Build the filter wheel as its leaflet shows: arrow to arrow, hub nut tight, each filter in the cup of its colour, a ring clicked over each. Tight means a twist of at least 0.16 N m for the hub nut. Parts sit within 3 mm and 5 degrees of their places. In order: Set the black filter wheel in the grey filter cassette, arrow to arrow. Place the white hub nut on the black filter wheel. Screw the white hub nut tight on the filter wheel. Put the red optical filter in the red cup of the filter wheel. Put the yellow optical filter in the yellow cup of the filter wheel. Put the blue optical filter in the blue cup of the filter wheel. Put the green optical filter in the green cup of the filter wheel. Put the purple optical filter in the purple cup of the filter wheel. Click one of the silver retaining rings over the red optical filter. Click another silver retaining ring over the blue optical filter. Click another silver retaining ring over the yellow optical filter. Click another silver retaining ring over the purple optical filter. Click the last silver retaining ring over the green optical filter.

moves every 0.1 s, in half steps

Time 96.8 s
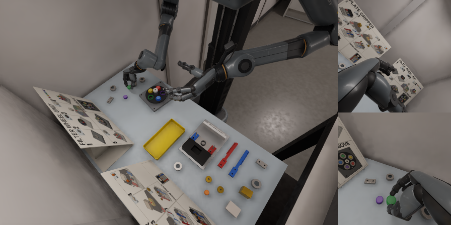C558 R432673407476590463425507565009t517527623i525563625m506544566r487541558e493615491 L500606353409509540536470588096t517513622i529394623m506393625r482393621e636590385

R593470456500486500500m500501498r500501499e507502502
R591478459502486499500e515502495
R592490461500488500500r500501499e525504487
R587514463500490500500t502508499i499492498r500501499
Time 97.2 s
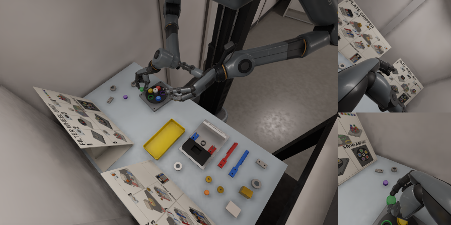C558 R455669397480590461418507557010t516528623i525562624m506545564r487542557e496616490 L500606353409509540536470588096t517513622i529394623m506393625r482393621e636590385

R570536469500492500500t503505499i500496499
R538544482499494498500m500500501r500500501
R513540495499498498500t502505499m500500502r500500502
R503522501
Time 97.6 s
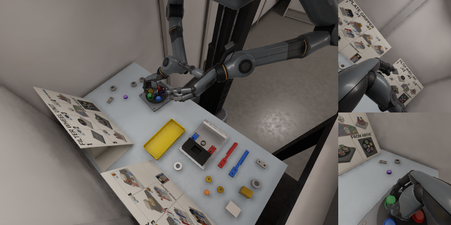C558 R462677394481590460416507554010t518527623i525563625m506545565r487542557e500616486 L500606352409509540536470588096t517513622i529394623m506393625r482393621e636590385

hold
Rm500500501r500499501
R500500500
R500502500
